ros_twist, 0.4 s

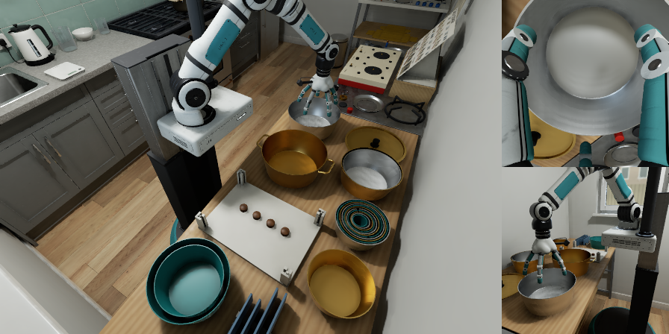R 312 514 149, 0 0 -100, 16 99 0, 158, tips 0 -89 147, 85 -28 147, 53 72 147, -52 73 147, -85 -28 147. Base. Camera 706 -472 835, -43 52 -74, 79 61 -3

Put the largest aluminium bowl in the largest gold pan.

twist: {linear: {x: -0.026, y: 0.015, z: -0.044}, angular: {x: 0.00, y: 0.00, z: 0.00}}
gripper: {position: 0.158}
thumb: {thumb_x: 0.000, thumb_y: 0.000, thumb_z: 0.000}
index: {index_x: 0.000, index_y: 0.000, index_z: 0.000}
middle: {middle_x: 0.000, middle_y: 0.000, middle_z: 0.000}
ring: {ring_x: 0.000, ring_y: 0.000, ring_z: 0.000}
little: {little_x: 0.000, little_y: 0.000, little_z: 0.000}
cmd_vel: {linear: {x: 0.000, y: 0.000}, angular: {z: 0.000}}
